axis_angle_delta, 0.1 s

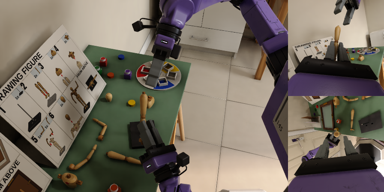R 493 -136 294, 32 58 -75, -10 -77 -63, 48. L 511 -56 200, 38 -86 35, -73 -51 -45, 15. Base. Camera 527 435 807, -2 -71 -71, -100 2 0

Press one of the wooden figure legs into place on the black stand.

right position: 0.0 0.0 -0.2; rotation: 0.01 0.97 -0.23 1.6
left position: -0.1 -0.1 0.3; rotation: -0.22 -0.78 -0.59 1.9; gripper: 0.0
base: 0.0 0.0 0.0
